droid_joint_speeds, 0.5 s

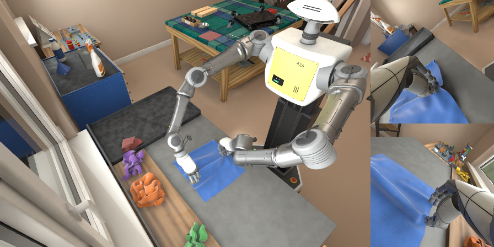R joints 77 27 -120 48 -7 42 79, 705 -49 57, 0 0 -100, 2 100 0, 40, tips 14 23 134, 25 79 136, 7 79 135, -11 79 131. L joints 82 33 -116 95 -65 10 140, 463 -43 61, 0 -1 -100, 2 100 -1, 0, tips 17 -41 135, 24 -54 136, 6 -53 136, -11 -52 131. Torso joints 790. Base. Camera 1027 448 1061, -37 -59 -72, -81 59 -7

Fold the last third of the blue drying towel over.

[0.01, 0.01, 0.00, 0.01, 0.00, -0.01, 0.00, 0.62, 0.000, 0.000, 0.000, 0.000, 0.000, 0.000, 0.000, 0.000, 0.000, 0.000, 0.000, 0.000, -0.02, 0.01, 0.02, 0.01, 0.00, 0.00, -0.02, 1.00, 0.000, 0.000, 0.000, 0.000, 0.000, 0.000, 0.000, 0.000, 0.000, 0.000, 0.000, 0.000, 0.000, 0.000, 0.000, 0.000]
